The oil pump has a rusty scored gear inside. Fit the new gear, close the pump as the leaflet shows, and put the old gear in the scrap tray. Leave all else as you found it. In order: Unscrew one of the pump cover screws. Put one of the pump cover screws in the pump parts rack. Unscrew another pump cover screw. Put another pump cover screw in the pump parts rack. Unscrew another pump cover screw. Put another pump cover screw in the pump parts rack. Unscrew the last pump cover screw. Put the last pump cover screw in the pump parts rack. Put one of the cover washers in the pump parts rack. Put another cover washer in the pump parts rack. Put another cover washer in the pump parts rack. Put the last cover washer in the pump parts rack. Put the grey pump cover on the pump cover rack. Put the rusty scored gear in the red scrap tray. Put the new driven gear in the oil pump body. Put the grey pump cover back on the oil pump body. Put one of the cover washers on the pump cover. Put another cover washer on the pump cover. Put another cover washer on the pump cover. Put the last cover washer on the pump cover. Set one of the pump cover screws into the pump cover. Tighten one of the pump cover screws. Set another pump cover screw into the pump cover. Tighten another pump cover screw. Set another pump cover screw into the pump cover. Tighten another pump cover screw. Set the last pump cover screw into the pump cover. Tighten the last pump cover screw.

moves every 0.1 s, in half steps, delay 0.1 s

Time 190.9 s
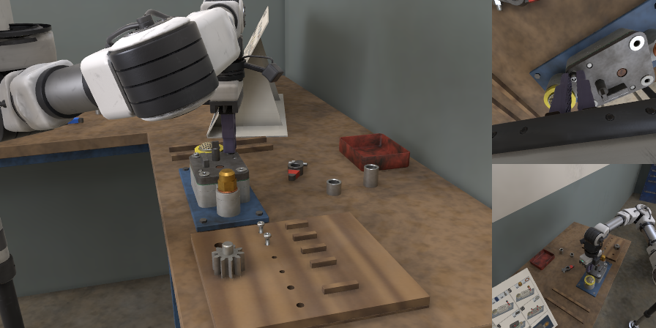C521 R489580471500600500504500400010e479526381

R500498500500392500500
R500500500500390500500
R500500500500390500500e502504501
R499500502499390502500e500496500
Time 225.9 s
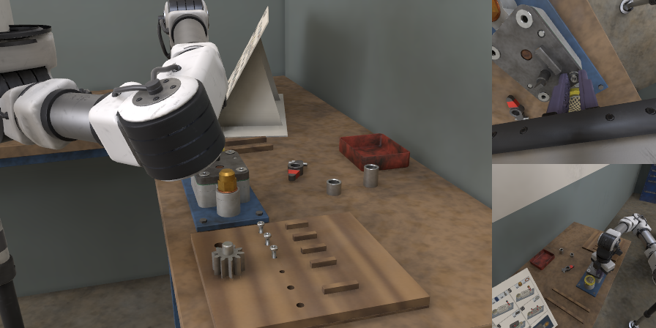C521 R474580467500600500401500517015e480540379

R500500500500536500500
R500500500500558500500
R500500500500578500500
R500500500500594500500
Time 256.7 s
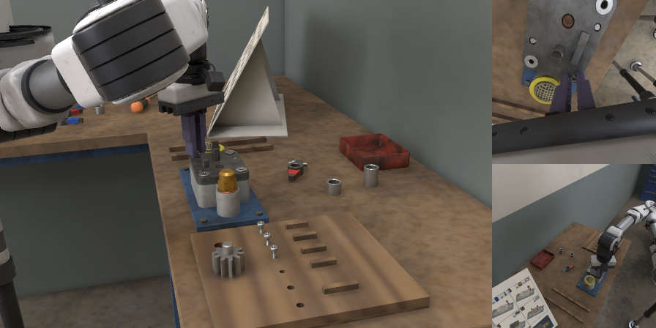C521 R474579467500600500447500415010e474523376

R500500500500392500500e521552506
R500500500500392500500e519550507
R499500502500390500500e516544509
R499500502500390500500e505514504
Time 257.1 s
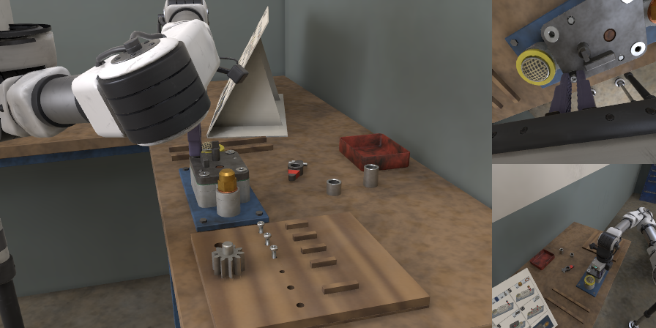C521 R474579467500600500513500401010e477531377

R499500502500390500500e504510501
R499500502500392500500e500498500
R499500502502392501500e500502500
R499500502502390501500e497492497
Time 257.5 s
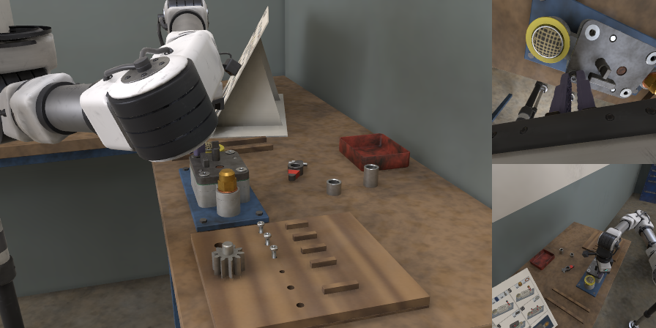C521 R474579467500600499586500449010e478534378

R499500502502390501500e498500499
R499500502500390500500e502504501
R499500502500390500500e501502502
R499500502499392502500e500496500
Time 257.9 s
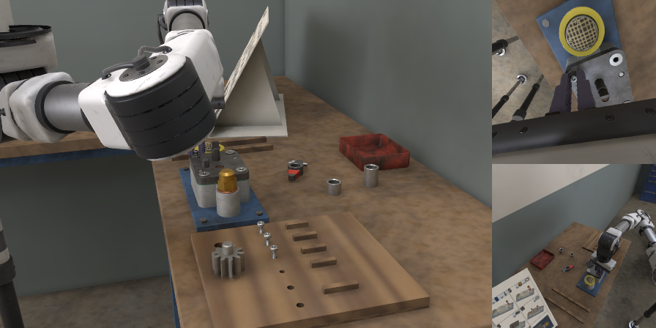C521 R474579466500600500599500517010e478534378

R499500502501392502500e496496499
R499500502501390502500e502508501
R499500502500390500500e502500501
R499500502500390500500e502502501
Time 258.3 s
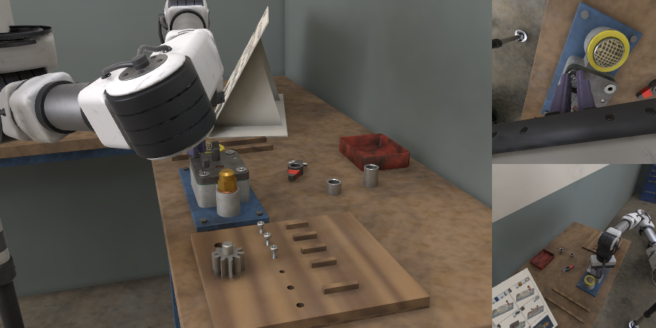C521 R474579466500600500557500582010e478535377

R498500501500392500500e496492499
R498500499500392500500e500504500
R498500499500390500500e500498500
R498502501499390502500e502502501
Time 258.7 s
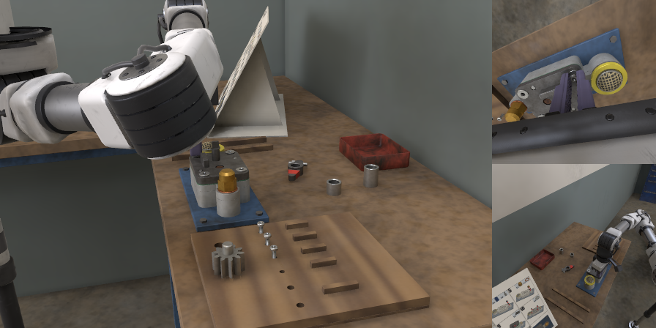C521 R474579466501600500481500598010e478534378

R498502499499390502500e498492499
R498502499499396502500e498498499
R500502500500408500500e504514501
R500502500500426500500
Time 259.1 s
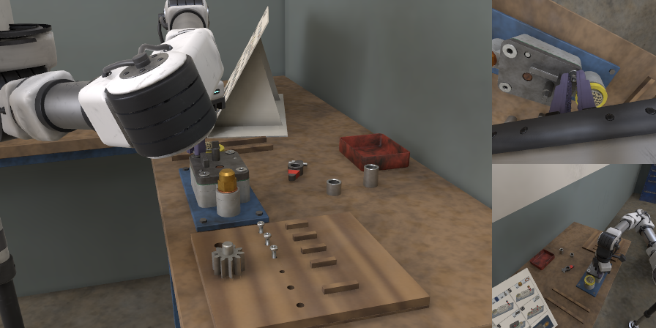C521 R474579467500600500417500556010e478534377

R500502500500448500500
R500500500500470500500
R500498500500486500500
hold
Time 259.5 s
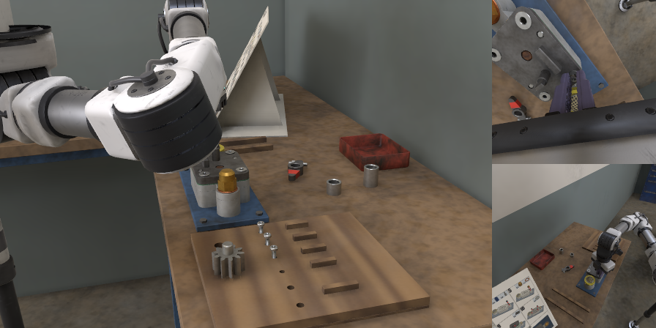C521 R474579467500600500401500517010e479539378

R498496499
hold
R498498499
hold
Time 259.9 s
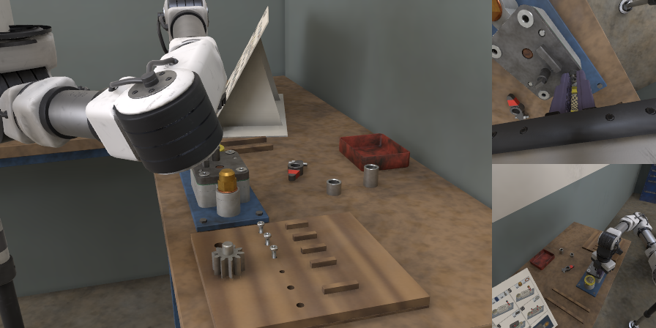C521 R474579467500600500401500516010e479538378

hold
R500498500
R500496500
R502496501
R502496501
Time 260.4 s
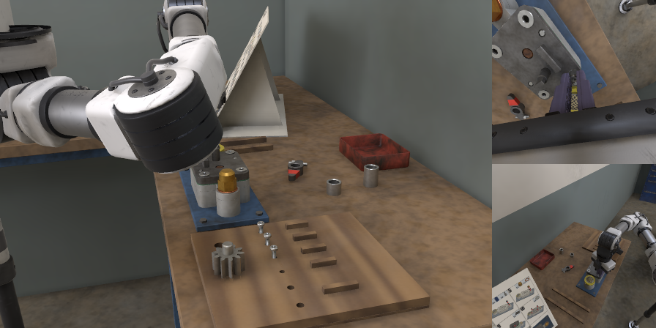C521 R474578467500600500401500516010e479538378

R500496500
R500496500
hold
R500498500
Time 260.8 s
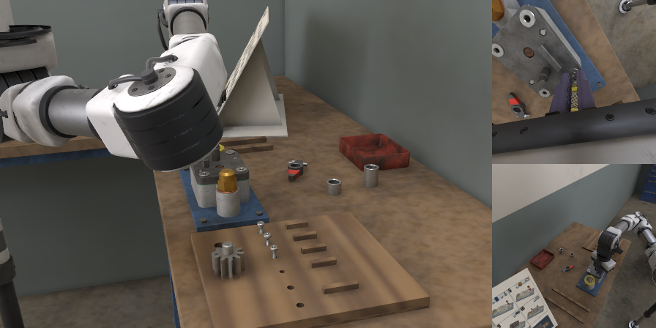C521 R474577467500600500401500516010e479538378

hold
hold
R500494500
R502484501
R502474499
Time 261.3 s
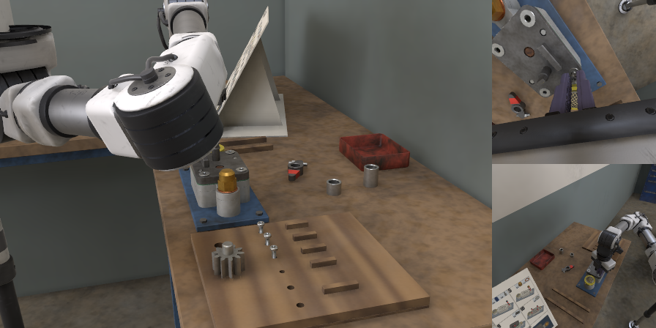C521 R474577467500600500401500516010e479537379

R503464497500502500500
R503454488500506500500
R506452477500512500500
R516464450500522500500
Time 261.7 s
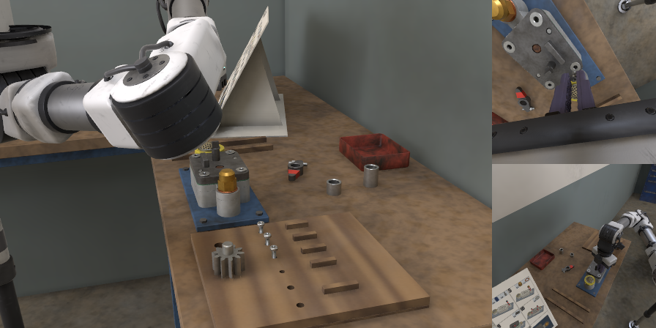C521 R475568465500600500402500519010e477533377

R524480428500528500500e435498436
R530492415499530502500e411482425
R534496414498532499500e409484433
R538500415498532499500e421506447
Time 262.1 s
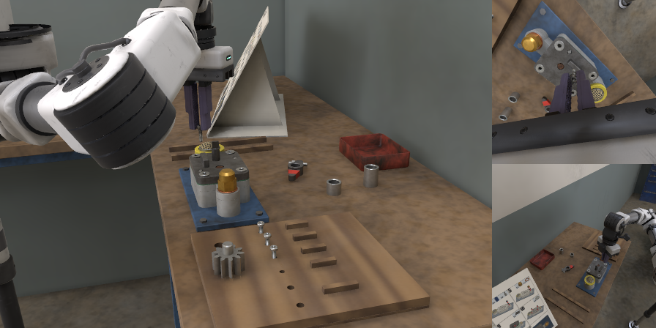C521 R479564452500600501407500536010e466532367

R540502416500532500500e429514455
R542502416500532500500e423486462
R545500419498532499500e428478469
R545502421498530499500e444494478
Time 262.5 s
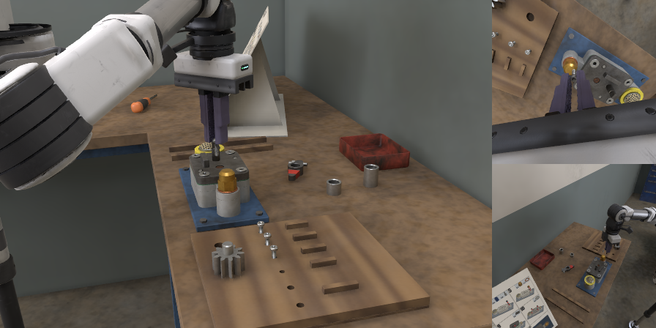C521 R488564432500600500419500559010e445530355

R544504423498530499500
R542504423498532499500
R540506422500532500500e458488488
R543508421501532498500e455470491
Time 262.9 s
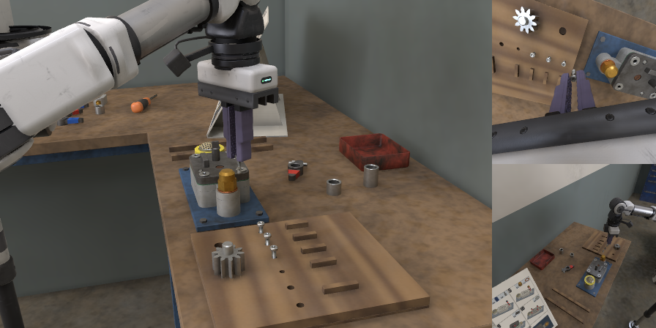C521 R496565417500600500433500574010e439532353

R543512421499532498500e466480495
R543518421498532499500e481502495
R540526422500530500500e487512494
R529542440500530500500e488518492
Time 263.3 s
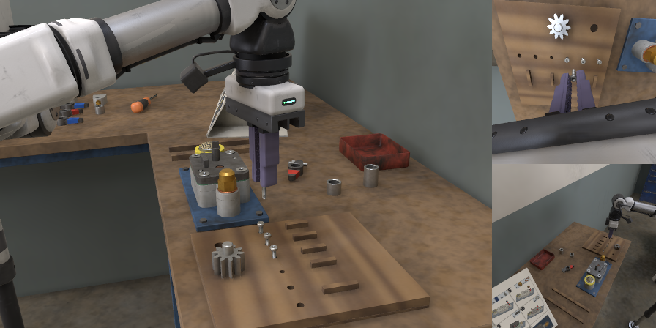C521 R505567400500600500452500588010e432529351

R517558461499530498500
R507562481498524499500
R502554494500518500500
R498544499
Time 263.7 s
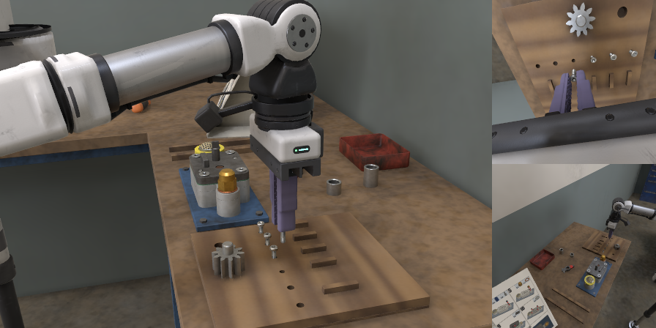C521 R509579390499600500472500596010e430535350

R498532499
R500520500
R499510502
hold
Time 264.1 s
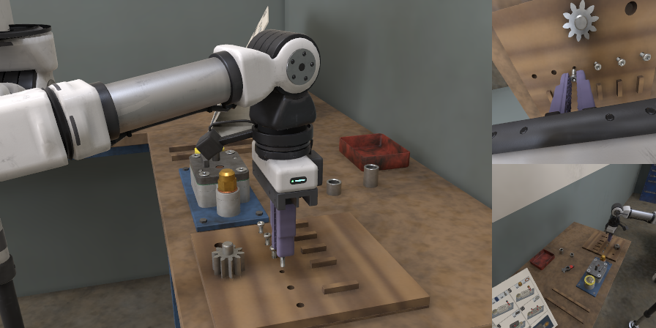C521 R509585390500600500475500597010e429537349

hold
R500500500
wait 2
R500504500
R500506500
R498506499
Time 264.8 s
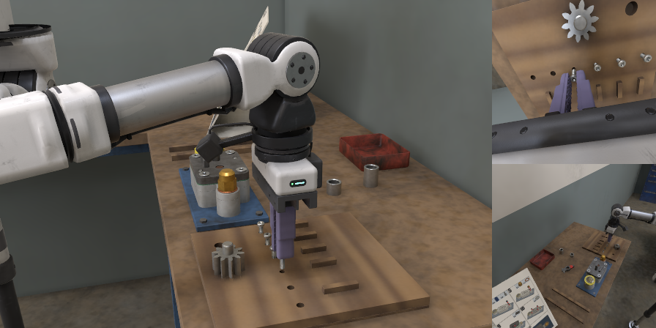C521 R509586391500600500475500597010e429538349

R499506498
R501506498
R500506500
R500504500
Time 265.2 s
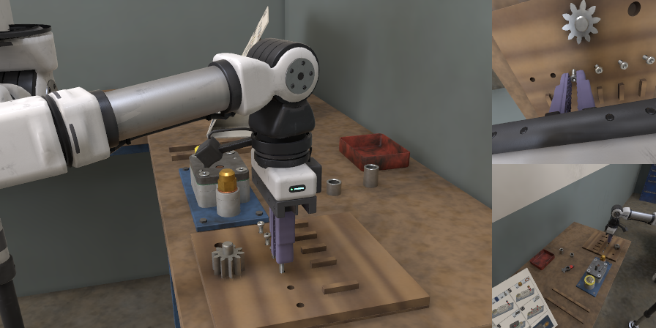C521 R509588390500600500475500597010e429538349

R500502500
hold
hold
R500502500
R500506500
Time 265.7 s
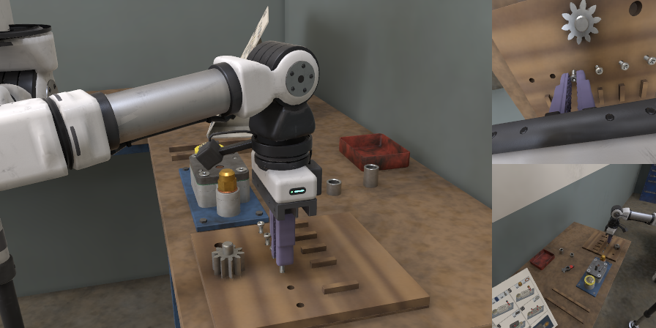C521 R509588390500600500475500597010e429538349

R500508500
R500506500
hold
R500502500
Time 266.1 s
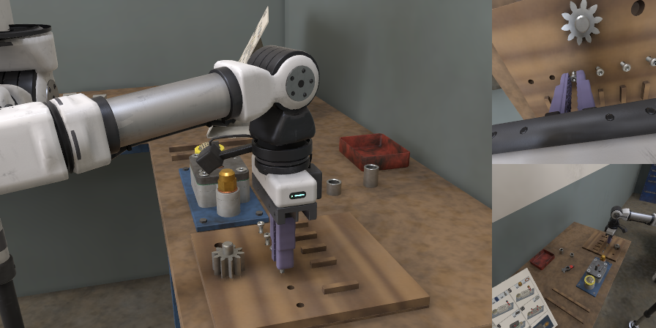C521 R509589390500600500475500597010e429539349

hold
hold
R500500500500500500515
hold
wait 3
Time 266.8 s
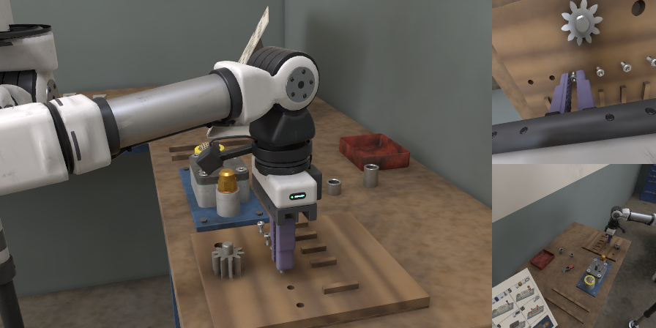C521 R509589390500600500475500597017e429539349

hold
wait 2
R499492502
R499482502
R499470502
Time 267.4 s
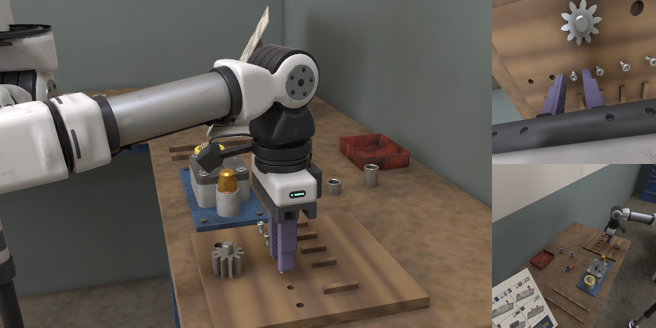C521 R509588391500600500475500597025e429539349

R500460500
R497446503500496500500
R492434512500488500500
R481434532500480500500
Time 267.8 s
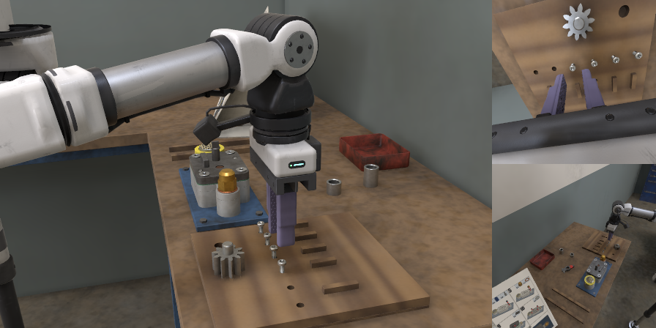C521 R508579391500600500472500596025e429535350

R468442553500474500500
R460460570500472500500
R455478579500470500500
R452488582500470500500
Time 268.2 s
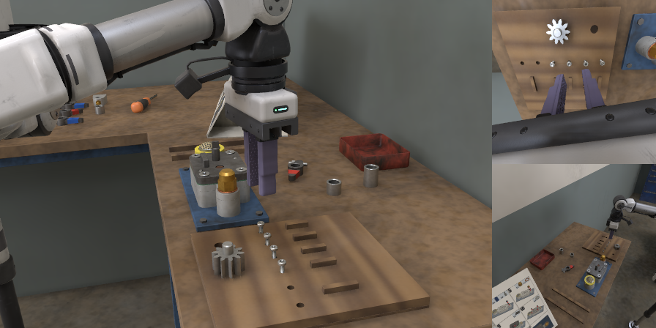C521 R502568403501600500455500589025e430529351

R452492582499470502500
R452494582499472502500
R454498585502472501500e534486514
R453502587502470501500e541486518
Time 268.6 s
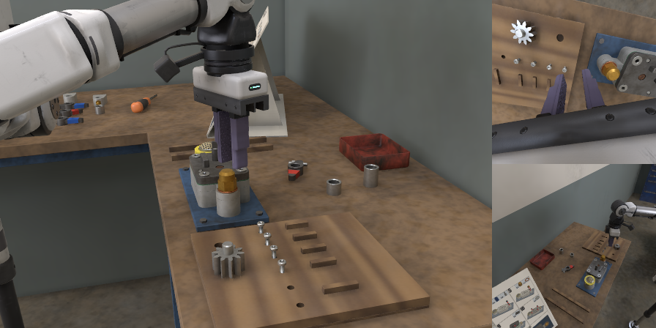C521 R492566421500600499437501577025e435527352

R455506587502470501500e550488522
R457514581500470500500e554492523
R459524572500472500500e554496523
R468538553501478502500e543508518
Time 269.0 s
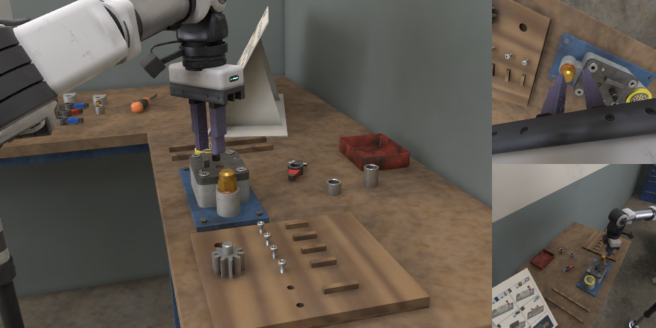C521 R483568439501600499421501562025e445524357

R483548533501484502500e530518511
R494546515e516522502
R498536506e507516498
R500524500
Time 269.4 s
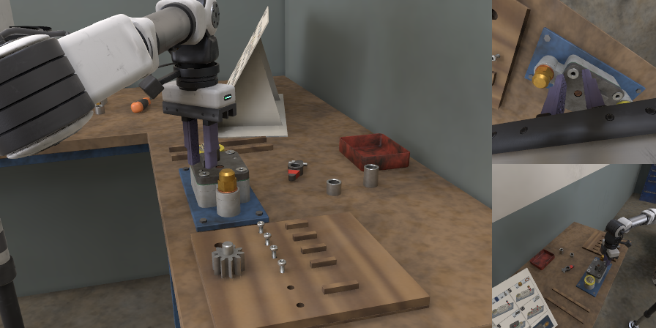C521 R479578445500600499416500554025e452527359

R502512501
hold
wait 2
R502502499
R503504497
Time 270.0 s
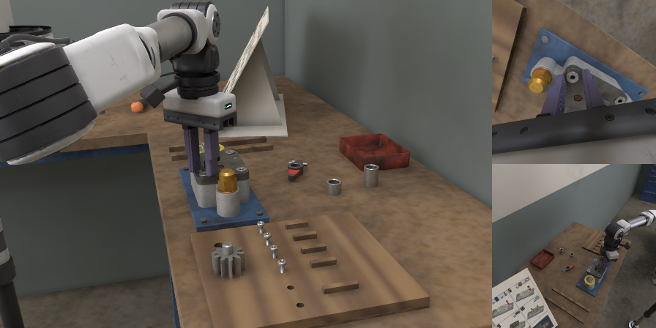C521 R479580445500600500416500554025e452528359

R503504497
R502506499
hold
R500504500
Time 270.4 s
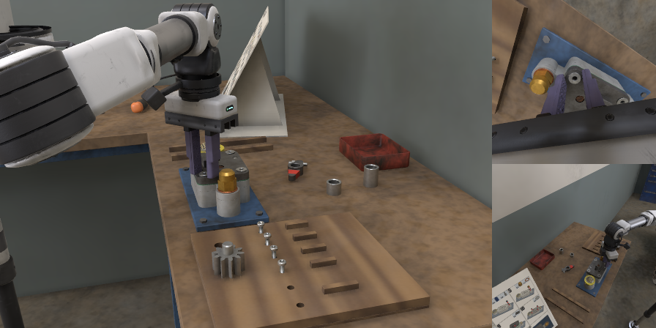C521 R480581444500600500416500554025e452529359

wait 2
R500504500500498500495
hold
R499504502500500500500
hold
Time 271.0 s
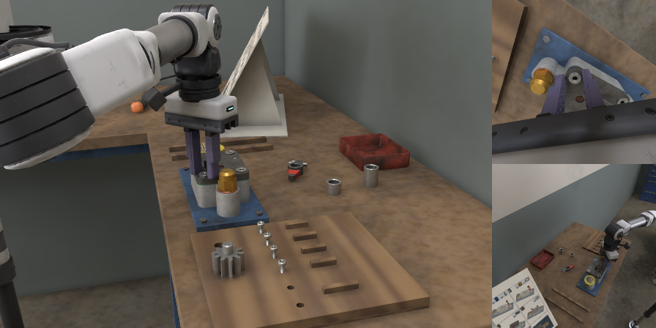C521 R480581445500600500416500554025e452529359

hold
R500504500500500500495
hold
R500504500500500500495
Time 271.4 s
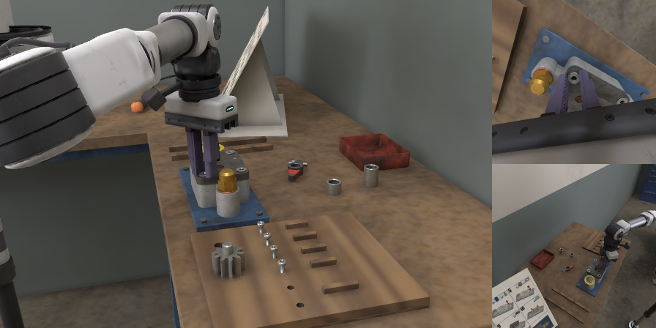C521 R480581445500600500416500554017e452529359

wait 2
R500500500
R500496500
R500492500
R500490500
R500490500
R500490500
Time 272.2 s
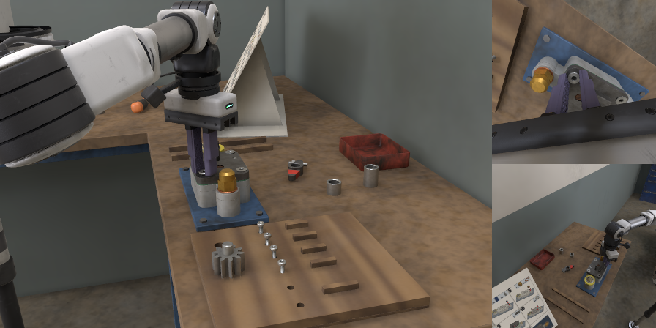C521 R480579445500600500416500554017e452528359

hold
R500498500
hold
hold
R500492500
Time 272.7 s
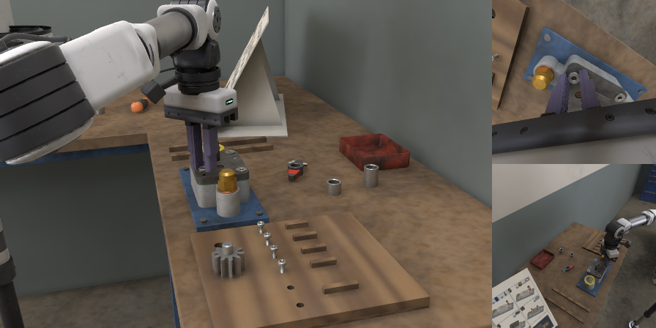C521 R480578445500600500416500554017e452528359

R500484500
R502474501
R507466498
R524466488500506500500
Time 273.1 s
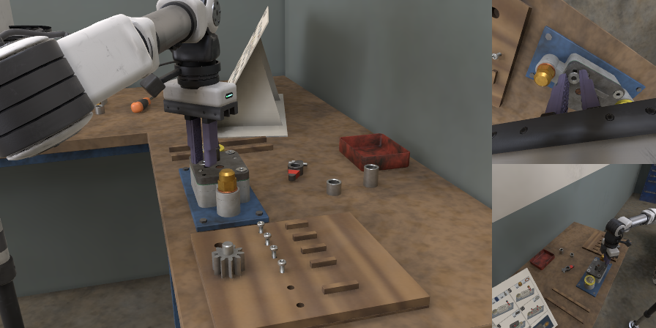C521 R480574445500600500416500554017e452526359

R542472474500514500500
R555484466500524500500e487490496
R563496461500530500500e488490497
R567502461500534500500
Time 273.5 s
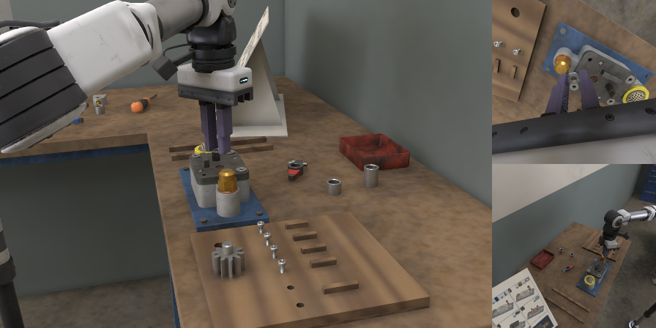C521 R488569440500600500421500562017e450524359

R569504461498534499500
R567506463498534499500
R567510463499534498500
R563518460501534498500
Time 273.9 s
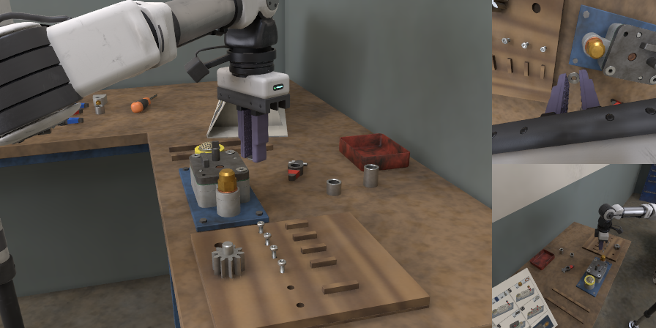C521 R504570431499600500441500581017e450524359

R559524460501534498500
R544540462501536498500
R528556466498534499500
R515562477500526500500
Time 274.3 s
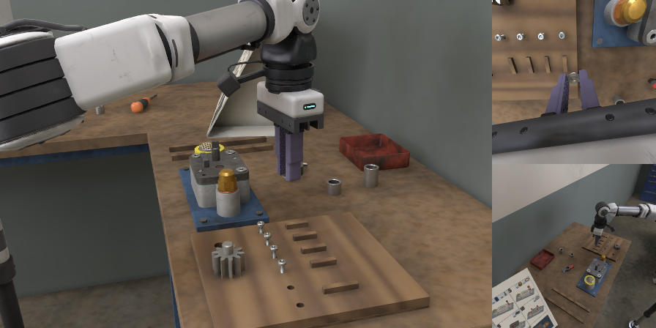C521 R514577422500600500464500593017e451527358

R505556489500518500500
R501546498
R499534502
R499520502
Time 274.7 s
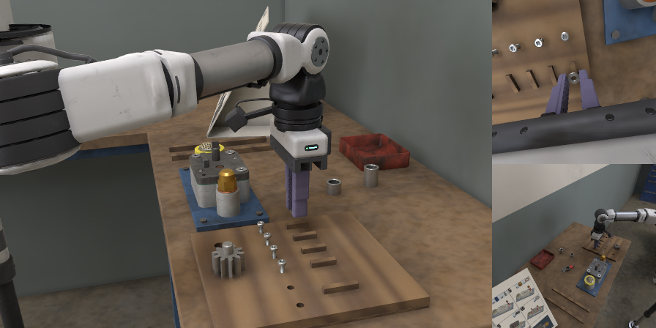C521 R516588420500600500474500597017e451532357

R500510500
R500504500500502500500
R500500500
hold
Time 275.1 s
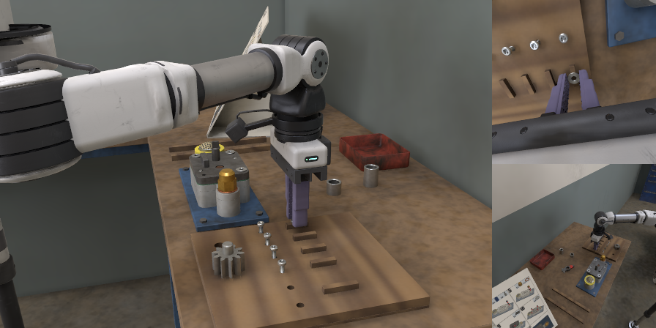C521 R516590420500600500475500597017e451532357

hold
R500502500
R500504500
hold
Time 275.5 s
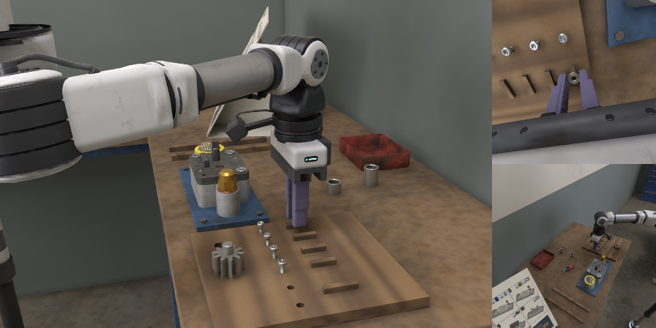C521 R516590420500600500475500597017e451532357

R500502500
hold
hold
R500502500500500500515
R500502500500500500508
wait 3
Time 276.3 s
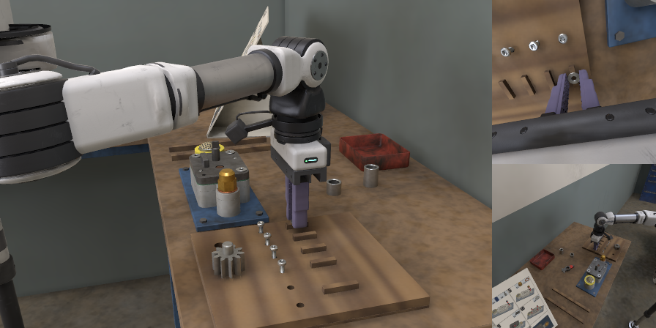C521 R516591420500600500475500597025e451533357

hold
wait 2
R500492500
R500484500
R500472500
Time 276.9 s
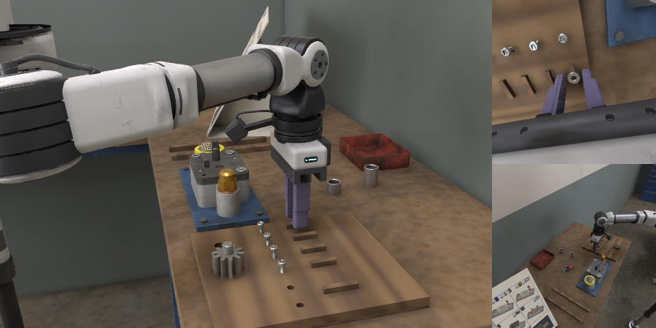C521 R516590420500600500475500597025e451532357

R499460502
R497448503500506500500
R496438507500514500500
R489436516500524500500
